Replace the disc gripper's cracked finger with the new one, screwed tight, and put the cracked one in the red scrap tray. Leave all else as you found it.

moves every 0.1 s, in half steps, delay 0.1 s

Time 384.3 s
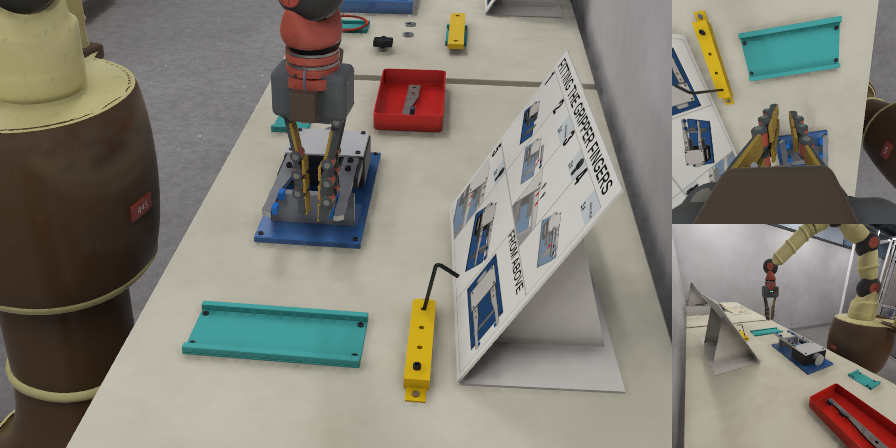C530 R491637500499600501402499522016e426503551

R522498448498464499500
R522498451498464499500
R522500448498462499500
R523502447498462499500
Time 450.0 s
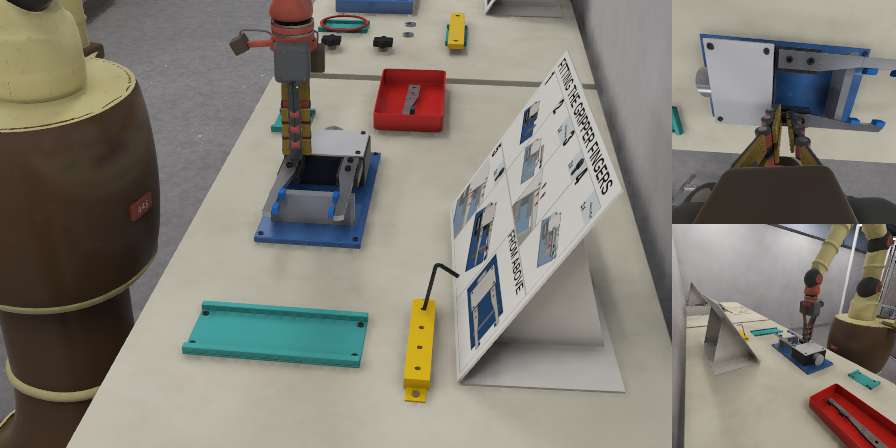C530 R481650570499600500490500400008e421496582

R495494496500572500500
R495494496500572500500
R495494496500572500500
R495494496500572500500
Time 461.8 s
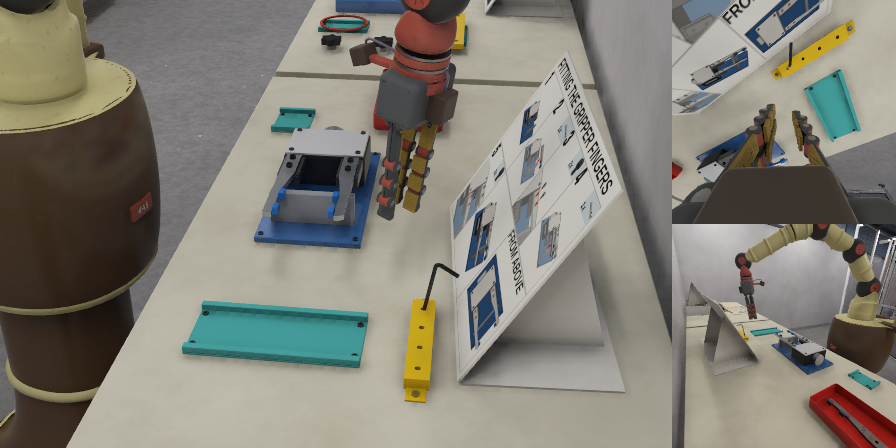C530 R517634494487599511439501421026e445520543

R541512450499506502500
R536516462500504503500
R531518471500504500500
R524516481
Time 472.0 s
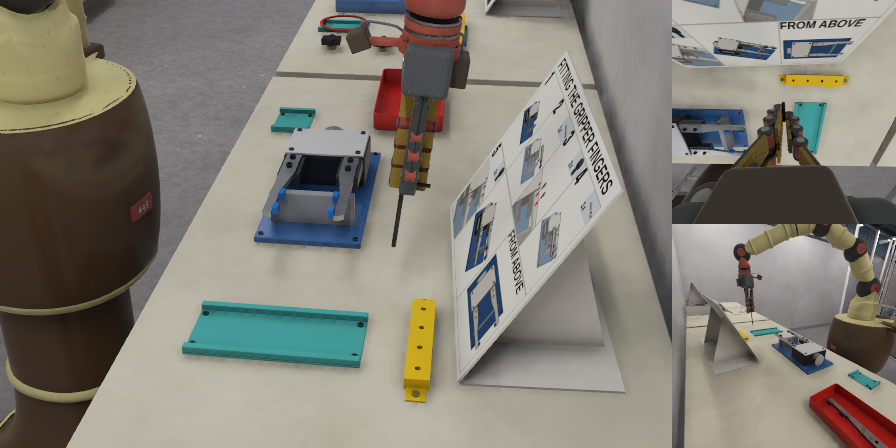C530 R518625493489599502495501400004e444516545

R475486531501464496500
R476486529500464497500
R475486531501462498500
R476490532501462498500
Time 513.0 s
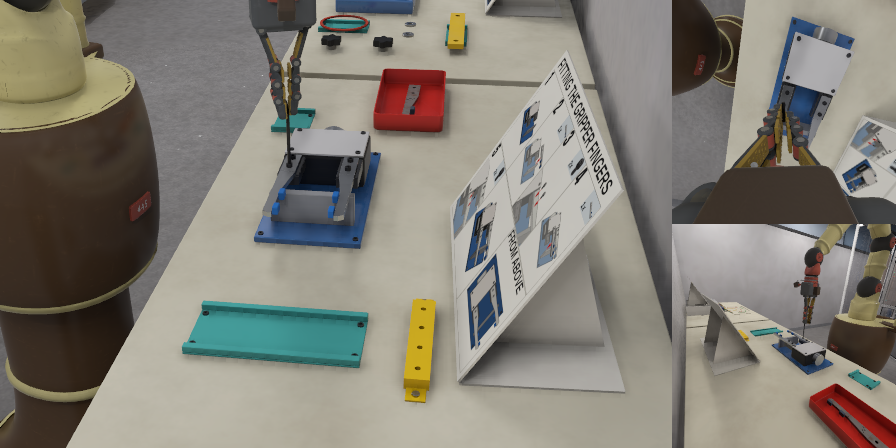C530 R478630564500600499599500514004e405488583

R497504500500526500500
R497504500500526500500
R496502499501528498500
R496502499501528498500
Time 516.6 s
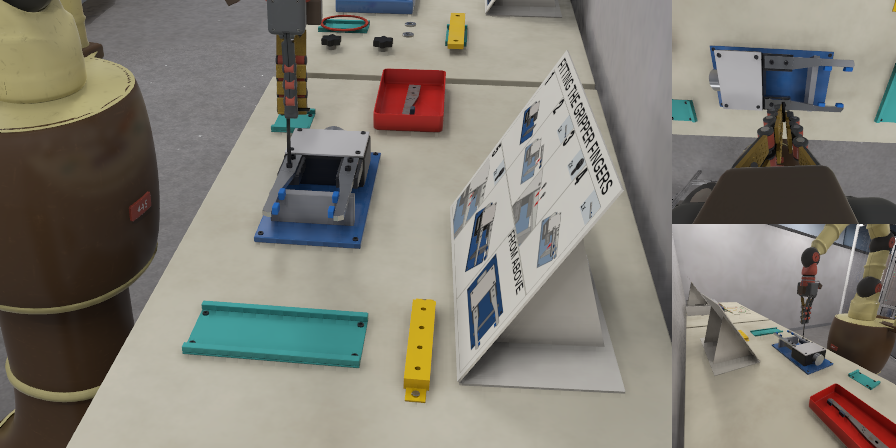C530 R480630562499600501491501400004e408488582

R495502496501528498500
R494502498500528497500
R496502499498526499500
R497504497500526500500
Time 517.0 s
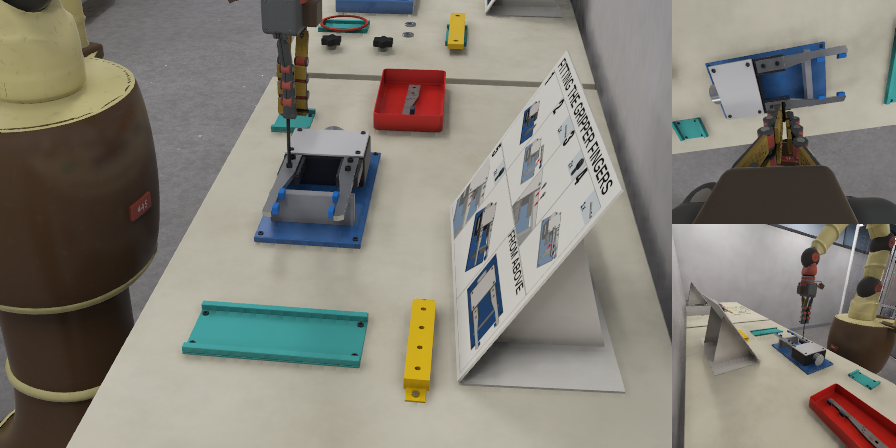C530 R480630562500600501471501404004e408488582

R497502497500526500500
R497502497500528500500
R497502497500528500500
R495502496501526498500
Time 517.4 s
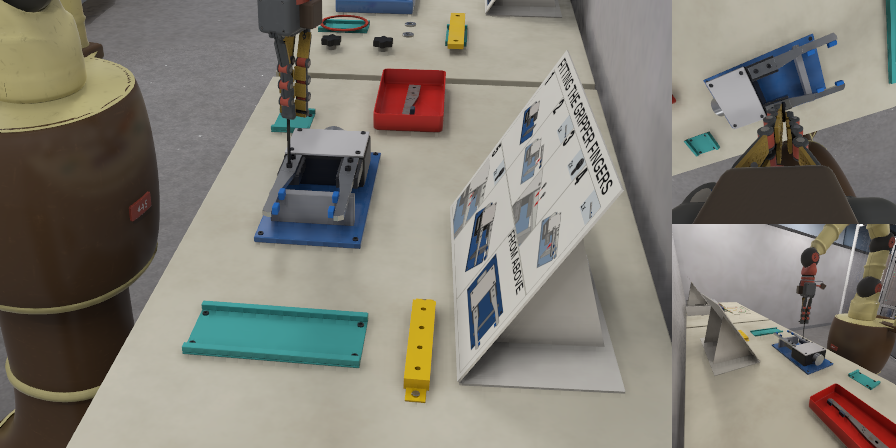C530 R480630562499600501453501412004e408488582

R494502498500526497500
R496502499498528499500
R496504499500528500500
R496502499500526500500
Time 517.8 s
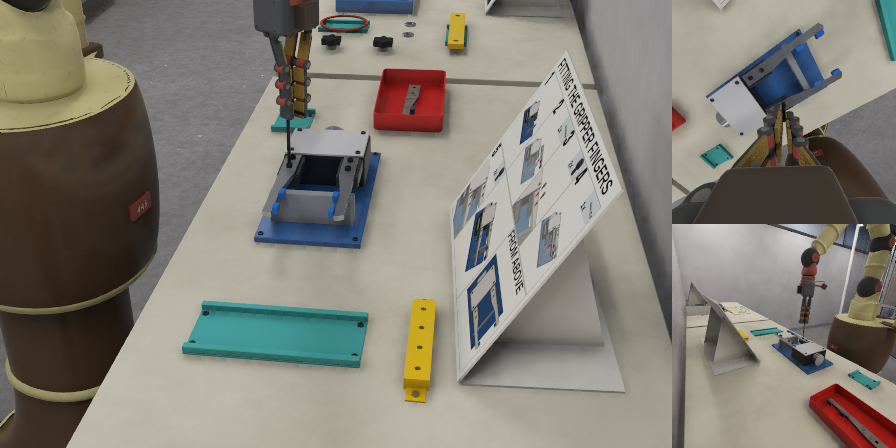C530 R480630561500600501436501423004e407488582

R496500499500526500500
R496500499500528500500
R494500498501528498500
R494502498501526498500
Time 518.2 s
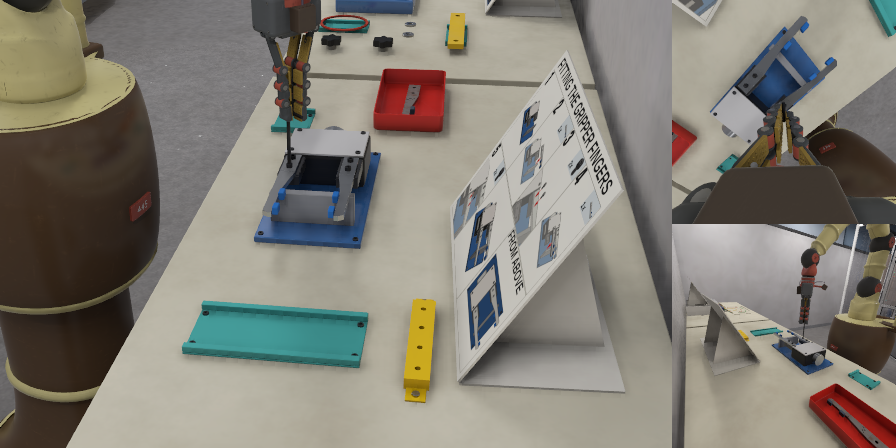C530 R480630561500600501422500437004e408488582

R496502499500520500500
R497502497502510501500
hold
hold
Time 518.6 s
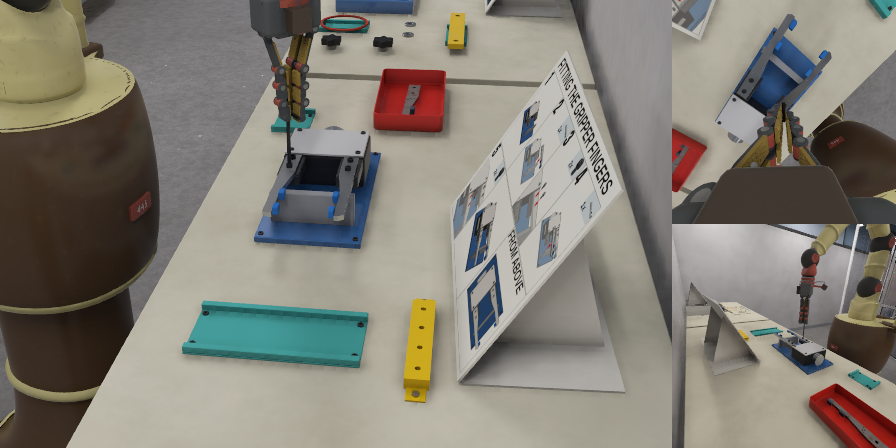C530 R479630561500600502415501447004e407488582

R496504499
hold
hold
R496502499500506500500
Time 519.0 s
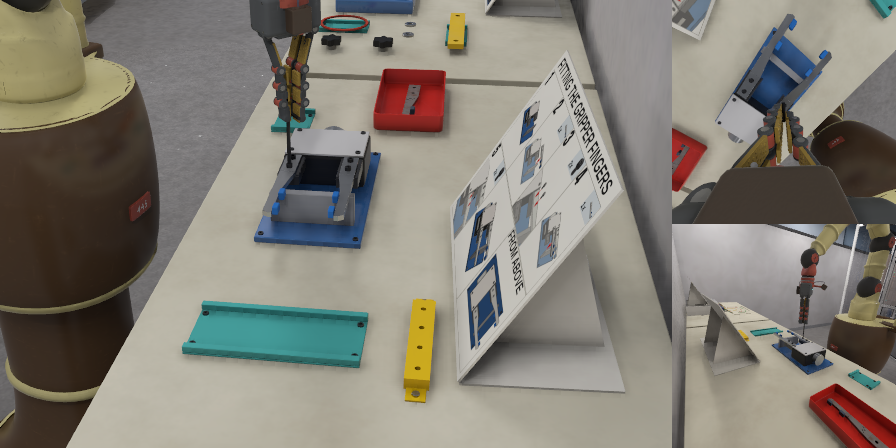C530 R479630561500600502415501447004e408488582

R496502499500516500500
R496502499500524500500
R496502499500526500500
R496502499500526500500
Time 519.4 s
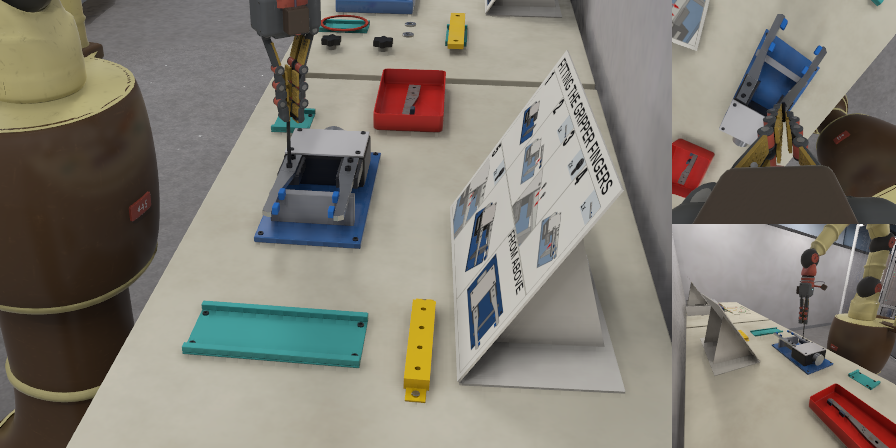C530 R479630561500600501409501458004e407488582

R496502499500528500500
R494502498501528498500
R494502498501526498500
R494502501500526500500
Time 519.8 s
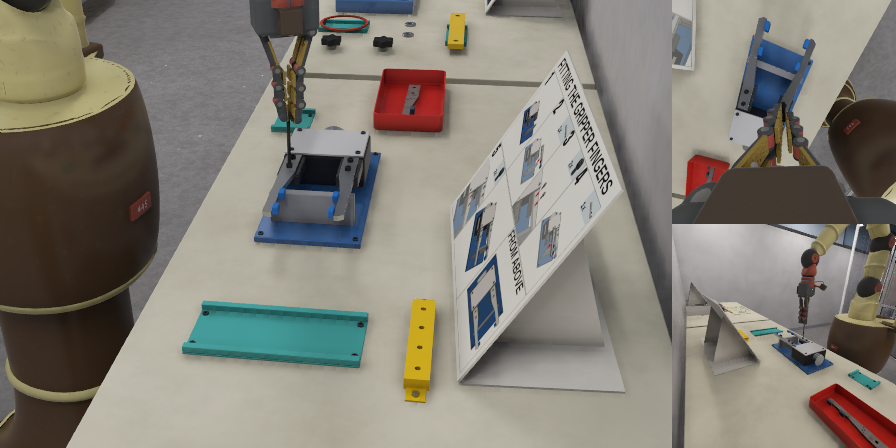C530 R479630561501600501403501477004e407488582

R494502501500526500500
R494504501500526500500
R493502499501528498500
R493502499501528498500
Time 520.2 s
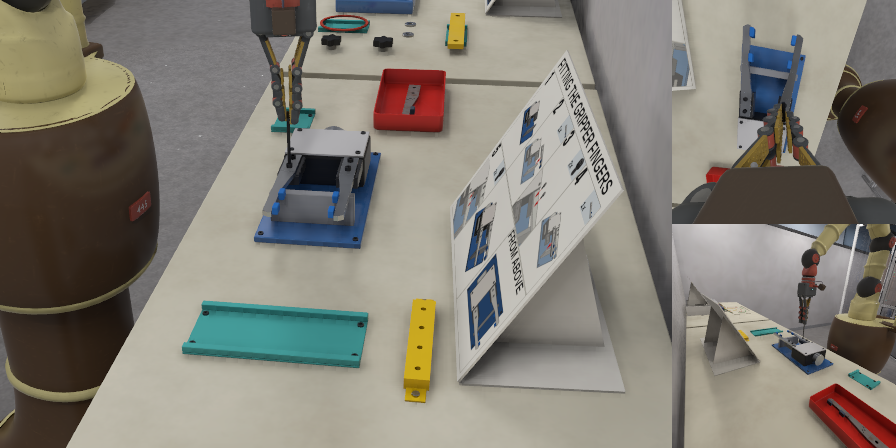C530 R479630561501600501400501497004e407488582

R496504499502526501500
R496504499502526501500
R494502501500528500500
R494502501500528500500
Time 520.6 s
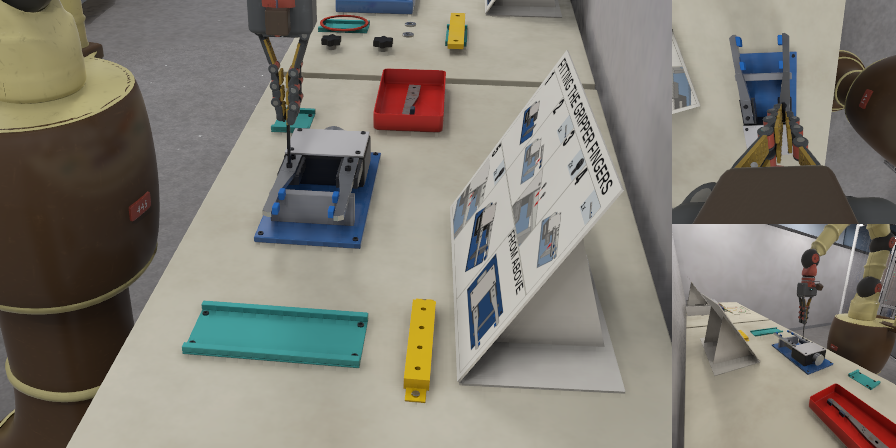C530 R478630561501600501401501517004e407488582

R494504501501526498500
R494504501501526498500
R492502501501528498500
R496502499502524501500
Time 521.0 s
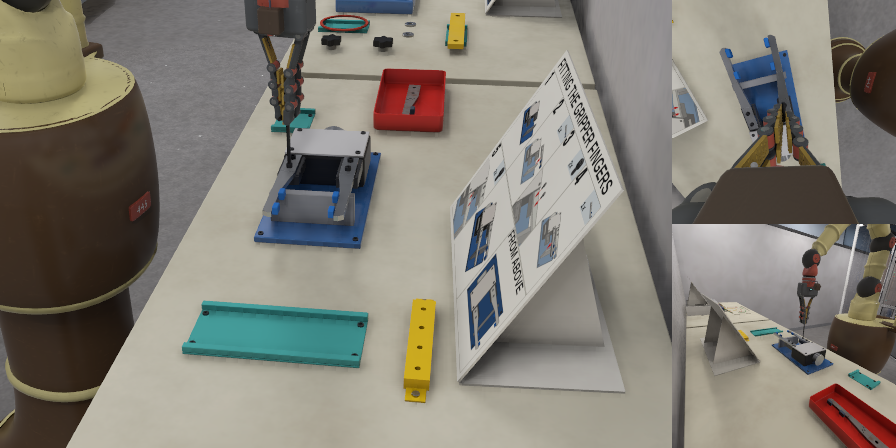C530 R478630561502600500407501536004e406488582

R497504500502516501500
R497502500500512500500
R496504499501510498500
R496502499501510498500
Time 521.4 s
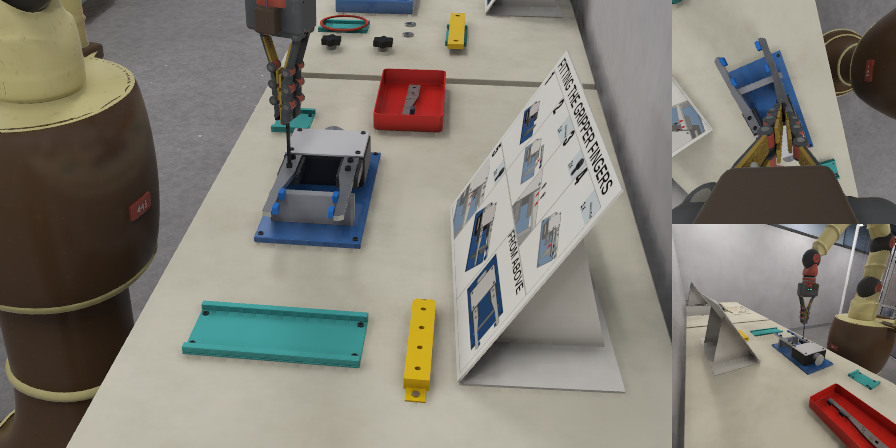C530 R478630561501600500411501546004e406488582

R496502499501510498500
R498498499500496500500
hold
hold
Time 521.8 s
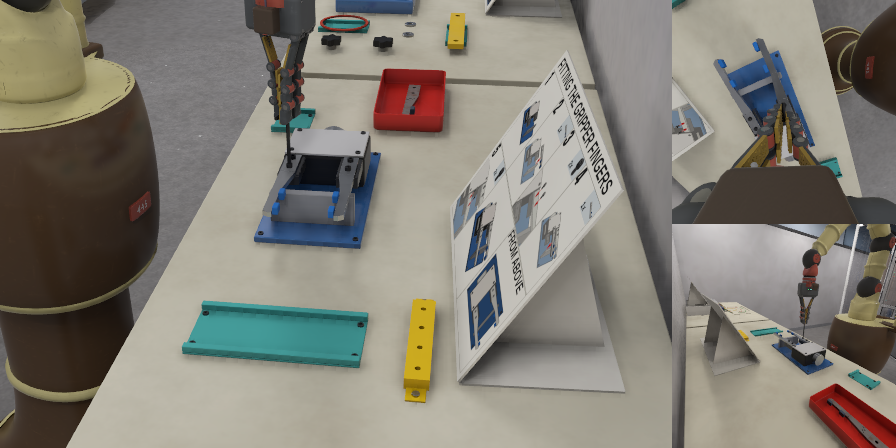C530 R478630561501600500412501547004e406488582

hold
hold
R497498497501504498500
R498500499500508500500
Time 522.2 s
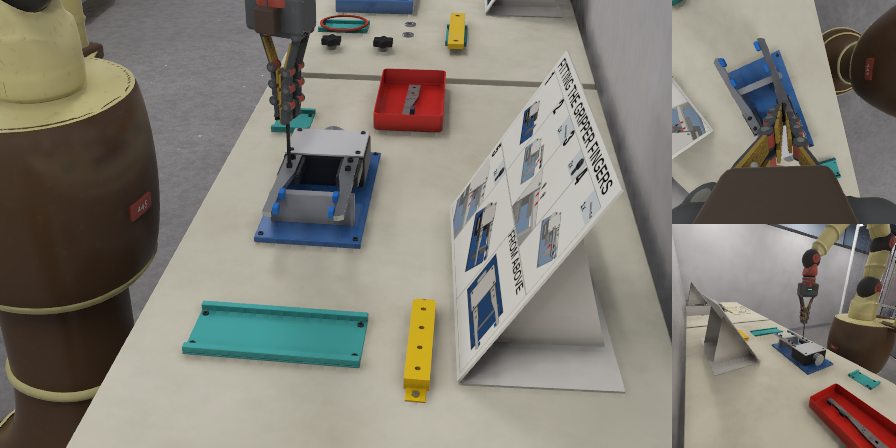C530 R478630561501600501412501547004e406488582

R497500500498512499500
R497502500498514499500
R496502499501514498500
R496502499501514498500
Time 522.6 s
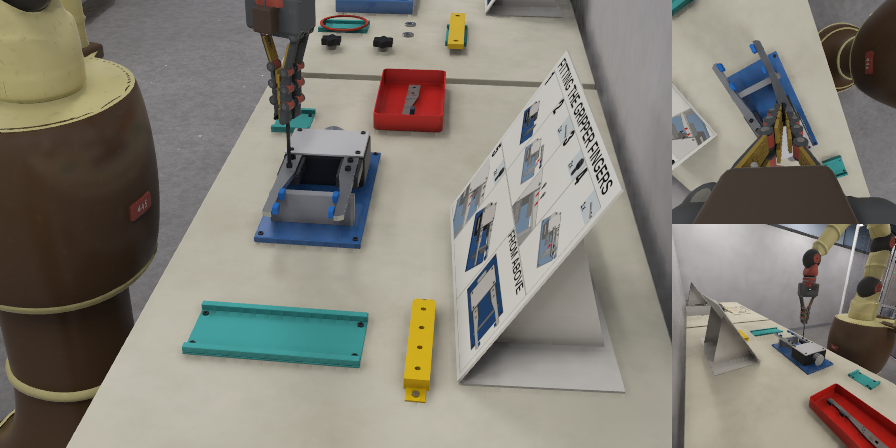C530 R478630561501600500416501554004e406488582

R497502500500516500500
R497504500500516500500
R497504497501514498500
R497502497501514498500
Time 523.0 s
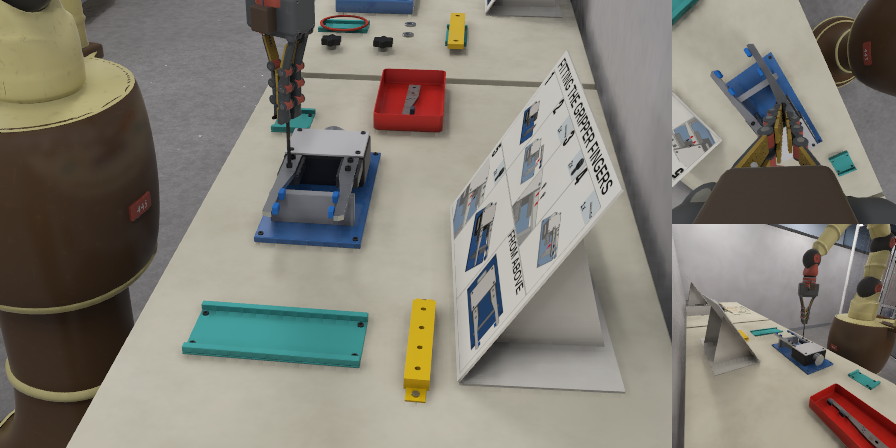C530 R478630561501600500422501562004e406488582

R498502499500514500500
R498502499500512500500
hold
R496502499500508497500
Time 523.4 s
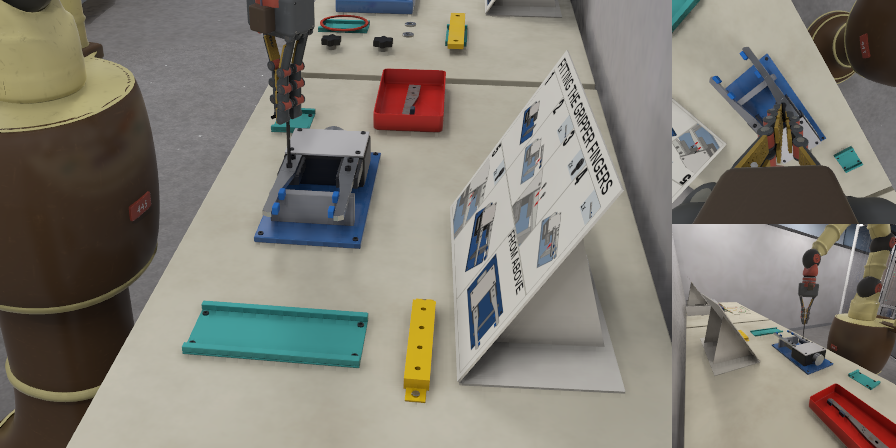C530 R478630561501600500426500568004e406488582

R496502499500508497500
R498502499500508500500
R498502499500506500500
R497502497501506498500
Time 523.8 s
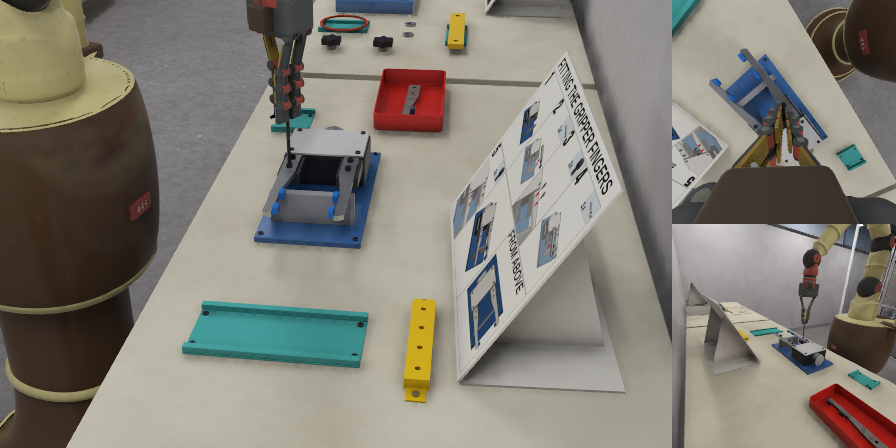C530 R478630561501600500429500570004e406488582

R496502499500508497500
hold
R498502499500506500500
R498502499500508500500
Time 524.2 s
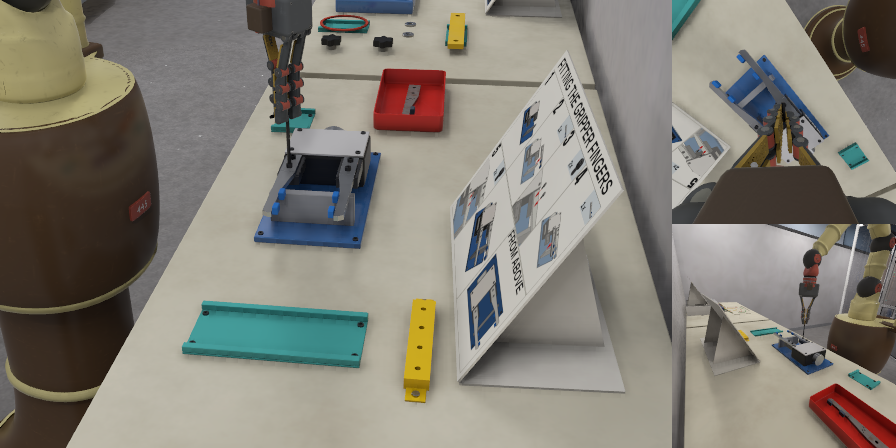C530 R477630561501600500431501572004e406488582

R497502497501510498500
R496502499500512497500
R497502500498514499500
R498502499500510500500
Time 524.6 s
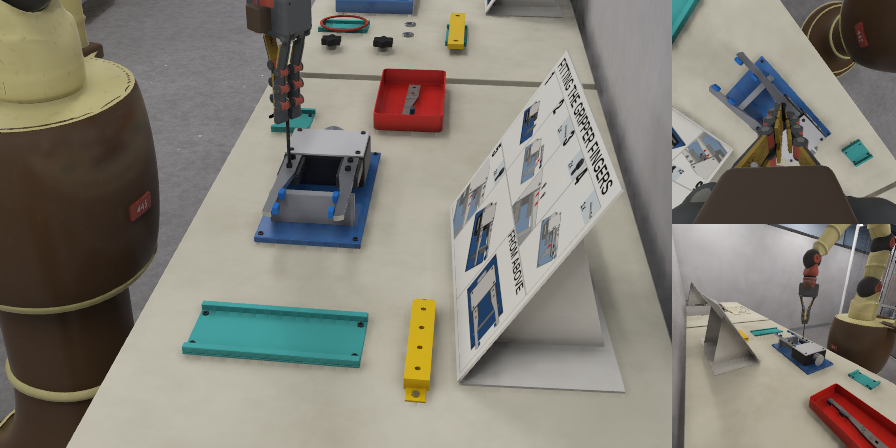C530 R477630561501600500435501576004e406488582

R497502497501508498500
R497502497501508498500
R497502500498508499500
R497502500498508499500
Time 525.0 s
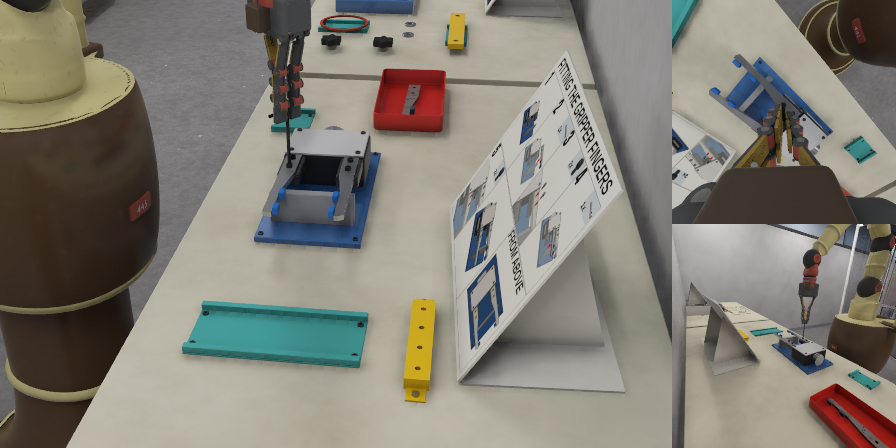C530 R477630561501600500438500579004e406488582

R497502497501508498500
R497502497501508498500
R498502499500508500500
R498502499498508499500
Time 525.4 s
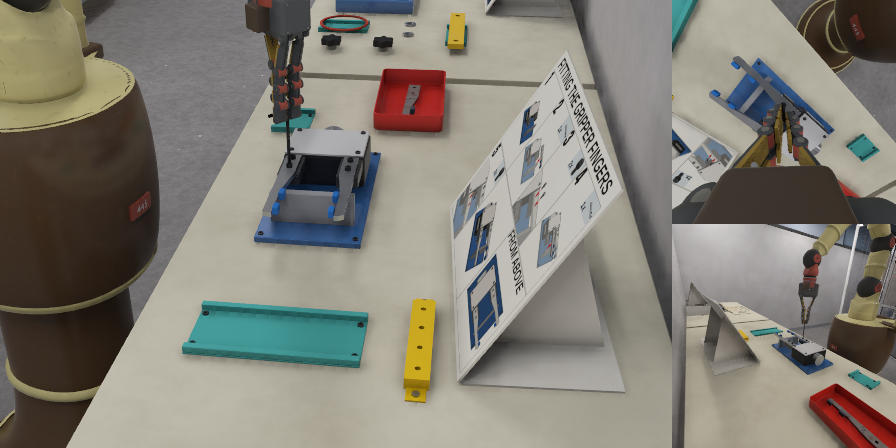C530 R477630562501600500441500581004e406488582

hold
R496502499500508497500
R498502499500508500500
R498502499500508500500
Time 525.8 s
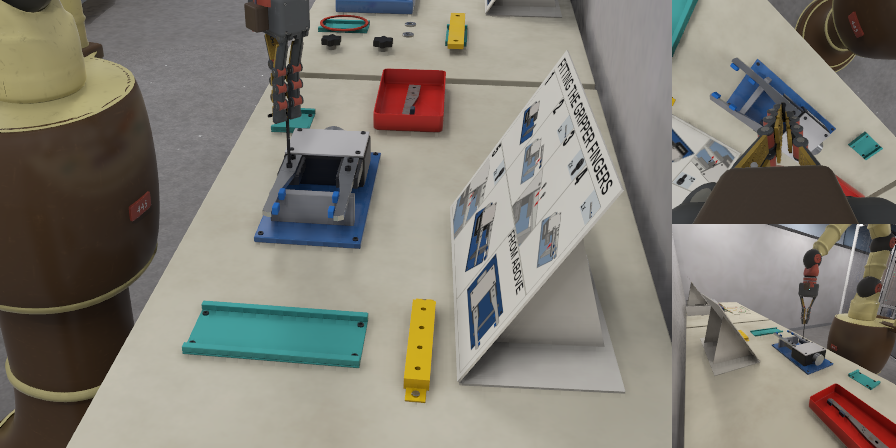C530 R477630562501600500444501583004e405488582

R497502497501508498500
R496502499500508497500
R497502497498508499500
R497502497500508500500
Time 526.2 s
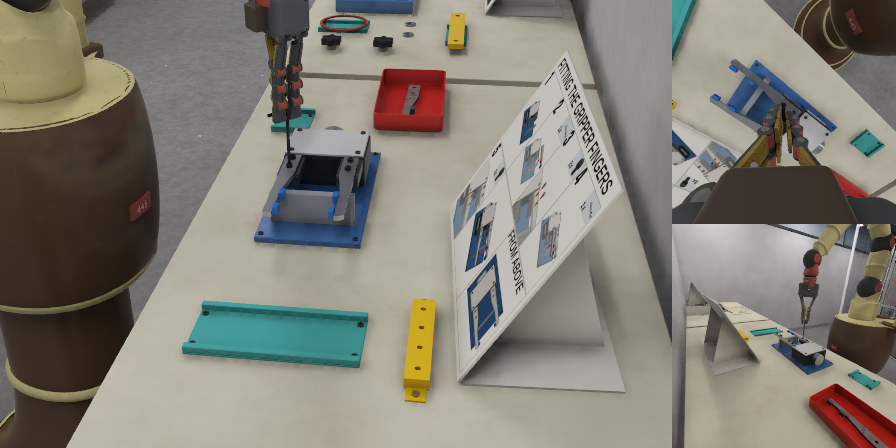C530 R477630562501600500446501584004e405488582

R498502499500508500500
hold
hold
hold
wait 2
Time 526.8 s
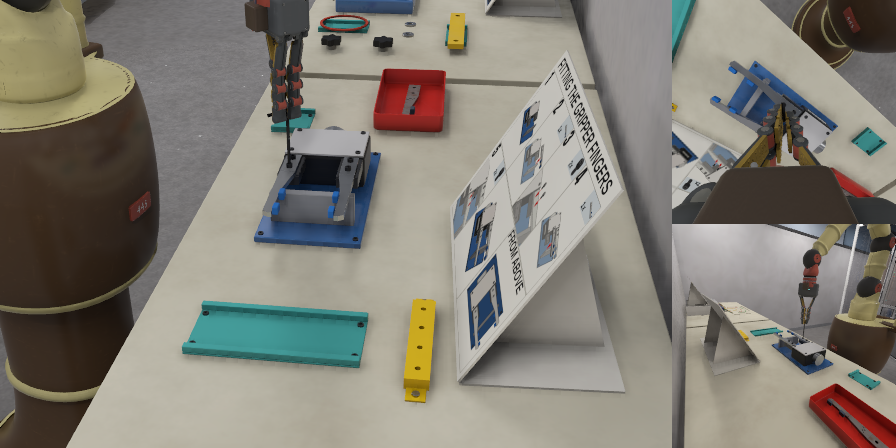C530 R477630562501600500448500586004e406488582

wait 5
R498502499498508499500
R497502500498512499500
R496502499500512497500
R497502497501512498500
R498502499500512500500
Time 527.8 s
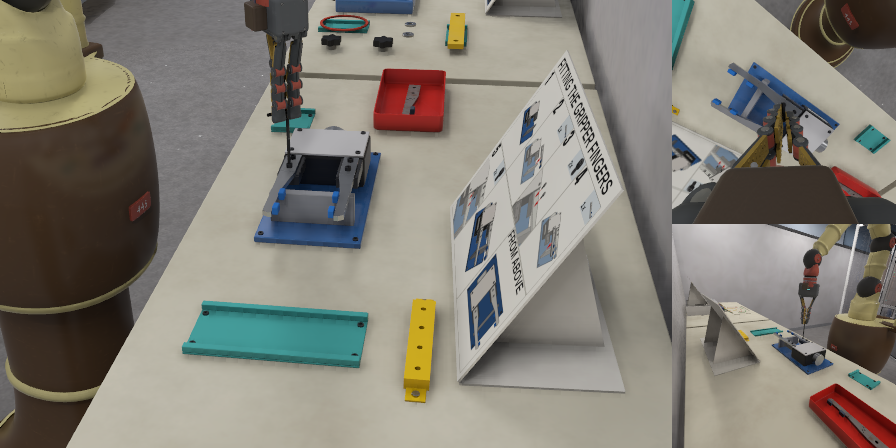C530 R477630562501600500451501587004e405488582

R497502500498512499500
R497502500498512499500
R497502497501512498500
hold
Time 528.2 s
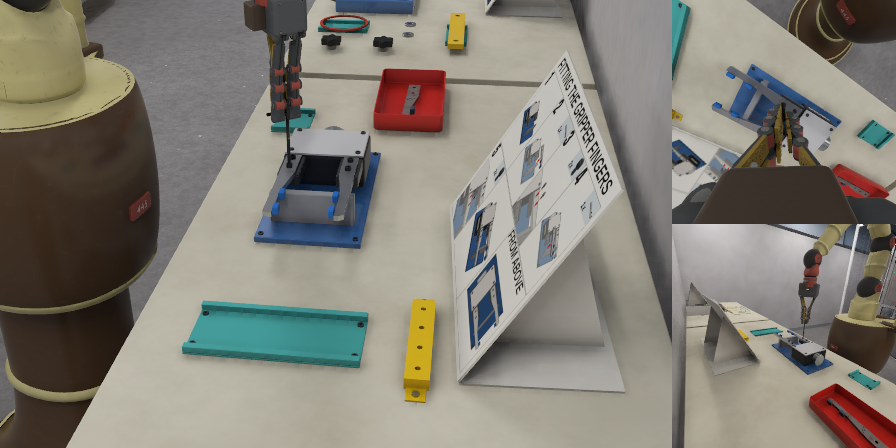C530 R477630562501600500456501590004e405488583

hold
R497502497498504499500
hold
hold
hold
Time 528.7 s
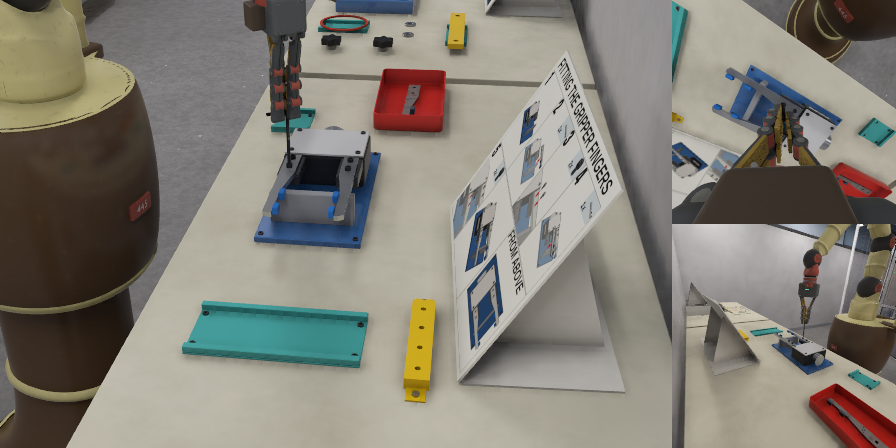C530 R477630562501600500459500591004e405488582

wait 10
R496502499498508499500
R496502499498514499500
R497502497500516500500
R497502497500514500500
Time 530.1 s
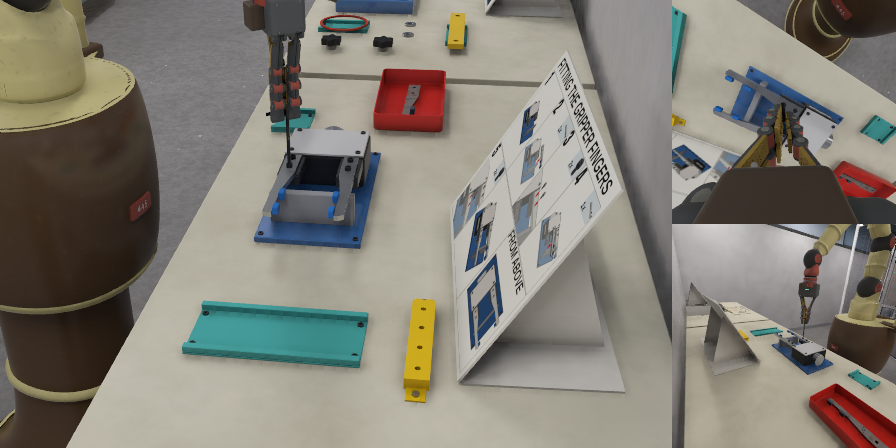C530 R477630562501600500463500593004e405488583

hold
hold
R497502497498506499500
hold
hold
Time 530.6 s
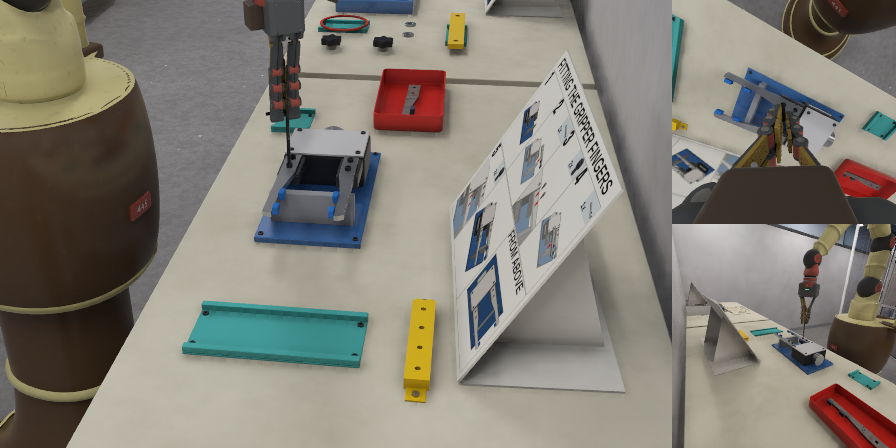C530 R477630562501600500466500594004e405488582

hold
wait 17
R497498497500496500500
R497500497498494499500
R497500497498492499500
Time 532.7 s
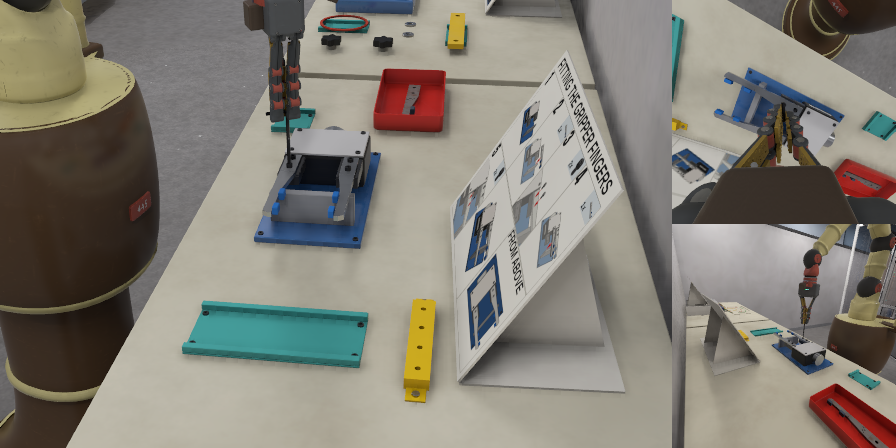C530 R477630562501600500465500594004e405488582

R497500497498490499500
R497498497
R498496499
R497492500
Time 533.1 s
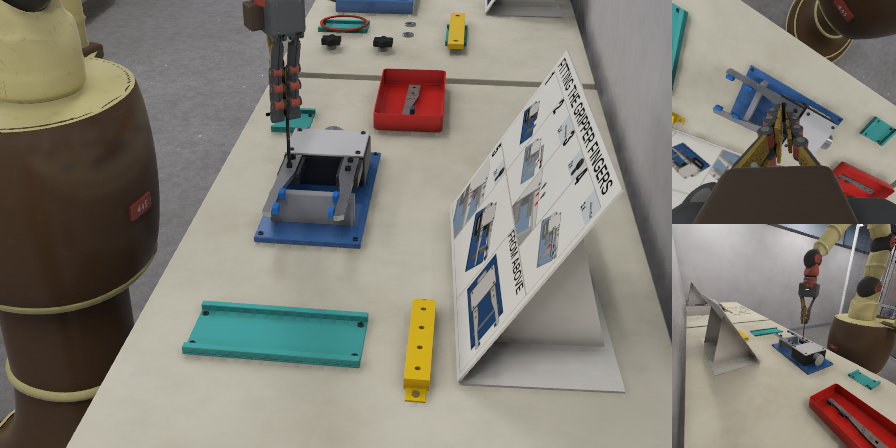C530 R477630562502600500460501592004e405487583

R497488500
R496482499
R496480499
hold
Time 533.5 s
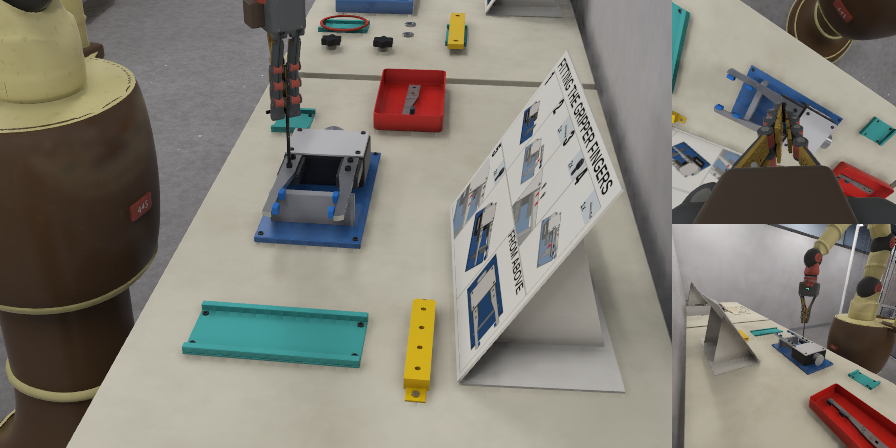C530 R477629562502600499460501592004e404487583

hold
R498498499
hold
R498496499500498500500
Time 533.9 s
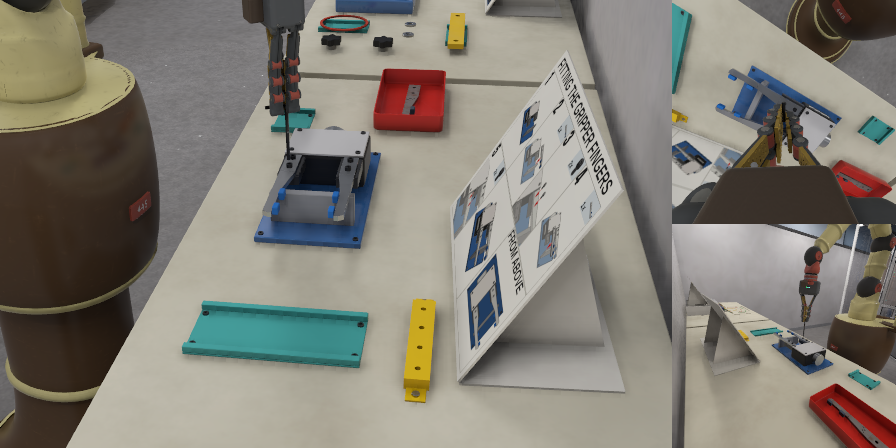C530 R477628562502600499460501592004e403487583

R498494496500494500500
R502492491502490501500
R506490487502484501500
R505488484500478500500
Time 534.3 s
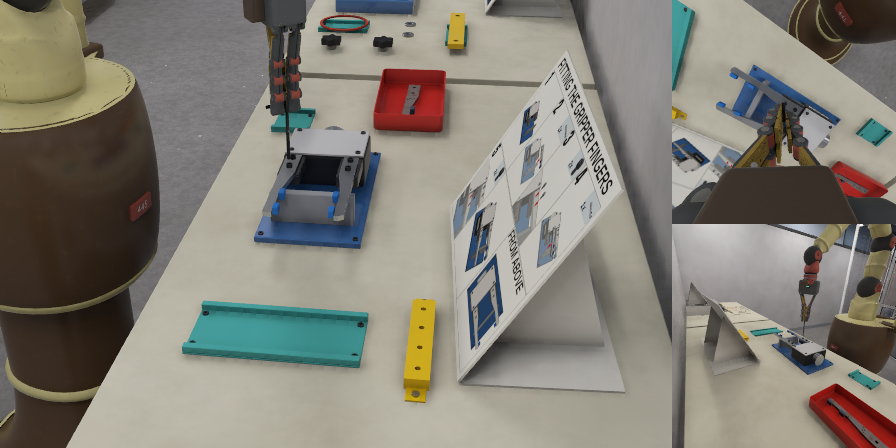C530 R477627561501600500456501590004e403487583

R508486481500474500500
R509484479500468500500
R512484473500462500500
R514484470499458502500
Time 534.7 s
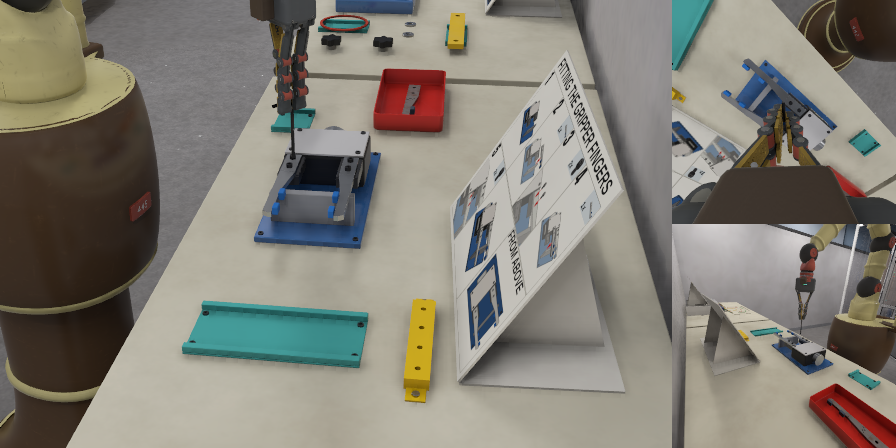C530 R480625557501600501439500580004e405487582

R518488466499454502500
R520490460500448500500
R517496457500444500500
R518496456498444499500
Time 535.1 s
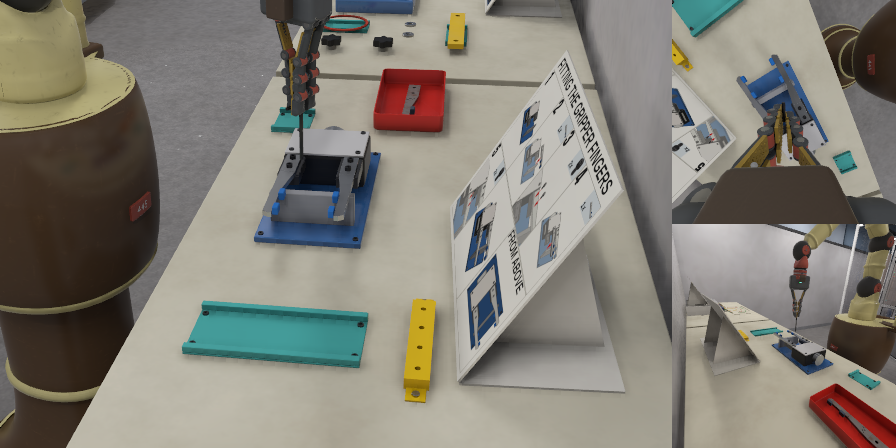C530 R484623550500600501416499554004e408488579

R517498454498444499500
R519498451500442500500
R522498451500442500500
R523498449500442500500
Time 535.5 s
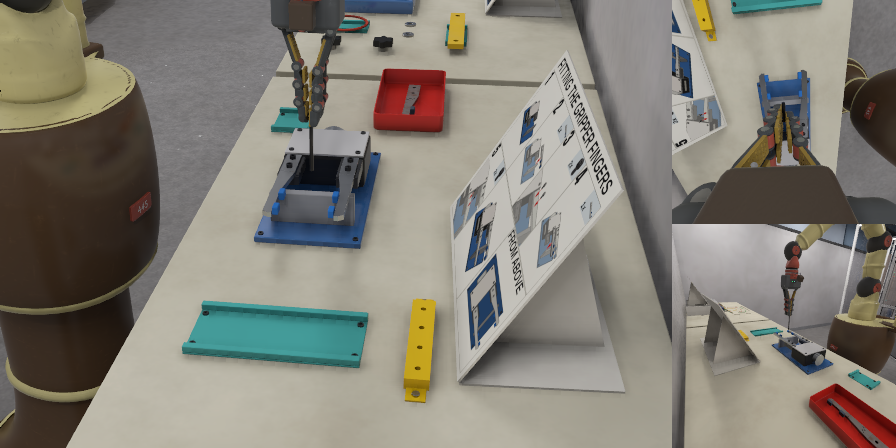C530 R488623540500600501401499514004e413490574

R521496450500442497500
R519496448500442497500
R522496451498442499500
R525496451499442502500
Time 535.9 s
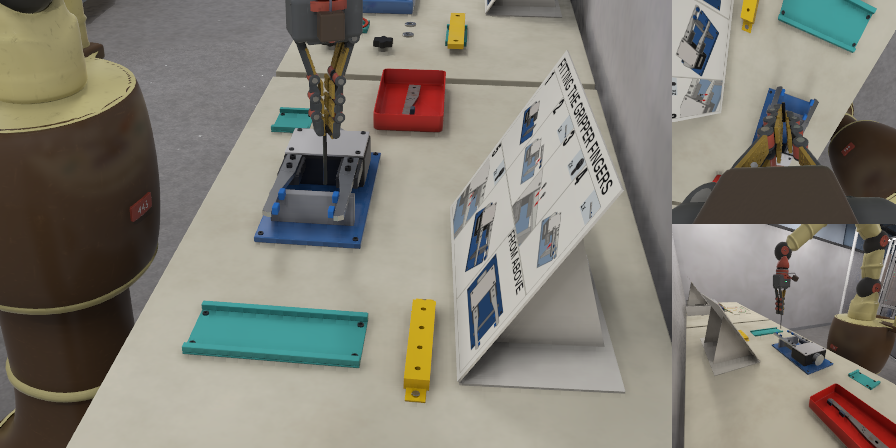C530 R494623529500600501404500471004e418493569

R525496451500442500500
R524496455498442499500
R521498458498444499500
R520498460498444499500
